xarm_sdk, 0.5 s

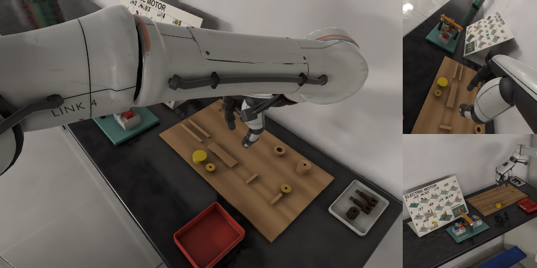R 643 -237 148, 2 3 -100, 55 83 4, 22, tips 22 36 177, 22 97 178, 9 62 105, -14 57 94, -30 56 85. Base. Camera 216 -368 606, 60 33 -73, 47 -88 -1
arm.set_servo_cartesian([643.2, -236.6, 147.7, 177.6, 0.1, 146.3])
arm.set_gripper_position(136)
arm.move_thumb(21.6, 36.3, 176.6)
arm.move_index(21.7, 97.1, 178.3)
arm.move_middle(8.9, 61.6, 105.3)
arm.move_ring(-13.8, 56.9, 94.1)
arm.move_little(-30.4, 55.7, 84.6)
base.move(0.0, 0.0, 0.0)

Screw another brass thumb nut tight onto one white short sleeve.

arm.set_servo_cartesian([633.6, -369.1, 106.4, 177.6, -0.2, 143.8])
arm.move_thumb(21.4, 35.6, 176.6)
arm.move_index(21.0, 97.0, 178.1)
arm.move_middle(8.8, 61.8, 105.7)
arm.move_ring(-13.9, 56.8, 94.3)
arm.move_little(-30.2, 55.3, 84.3)
base.move(0.0, -0.1, 0.0)
